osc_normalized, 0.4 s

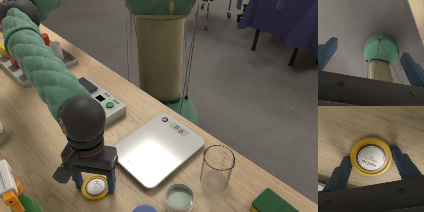R 1019 -157 14, 8 -2 -100, -17 -98 0, 70. L 571 294 274, 0 0 -100, 0 -100 0, 110. Camera 1390 -5 601, -75 0 -67, 0 100 0

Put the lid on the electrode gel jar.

[-0.002, 0.003, 0.146, 0.000, 0.000, 0.000, -0.09, 0.000, 0.000, 0.000, 0.000, 0.000, 0.000, -1.00]
